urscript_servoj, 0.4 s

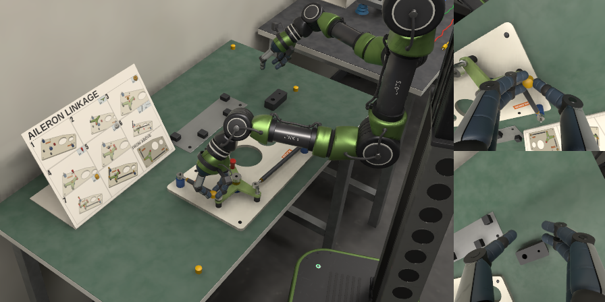R joints 35 -16 108 49 -69 82, 439 -363 116, 37 -15 -91, -66 -73 -15, 40, tips 0 -29 145, 12 28 147, -12 28 146. L joints 1 -6 100 -24 -62 -137, 480 261 90, 1 -3 -100, 79 61 -1, 7, tips 0 13 145, 12 -10 147, -12 -12 146. Torso joints 845. Base. Camera 196 1390 1270, 16 -73 -66, -97 -24 2
servoj([0.6126, -0.2760, 1.8824, 0.8489, -1.2024, 1.4259]) # right
rq_move(174) # right
set_thumb([0.000, -0.029, 0.145]) # right
set_index([0.012, 0.028, 0.147]) # right
set_middle([-0.012, 0.028, 0.146]) # right
servoj([0.0113, -0.1066, 1.7413, -0.4251, -1.0859, -2.3875]) # left
rq_move(241) # left
set_thumb([0.000, 0.013, 0.145]) # left
set_index([0.012, -0.010, 0.147]) # left
set_middle([-0.012, -0.012, 0.146]) # left
set_torso([0.845])
set_base([0.000, 0.000, 0.0000])

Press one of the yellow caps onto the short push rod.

servoj([0.6140, -0.2777, 1.8844, 0.8501, -1.2033, 1.4247]) # right
rq_move(173) # right
set_index([0.012, 0.028, 0.146]) # right
servoj([-0.0470, -0.0689, 1.7095, -0.4035, -1.1990, -2.3697]) # left
rq_move(255) # left
set_thumb([0.000, 0.001, 0.140]) # left
set_index([0.012, 0.000, 0.143]) # left
set_middle([-0.012, -0.003, 0.142]) # left
set_base([0.000, 0.000, -0.0002])
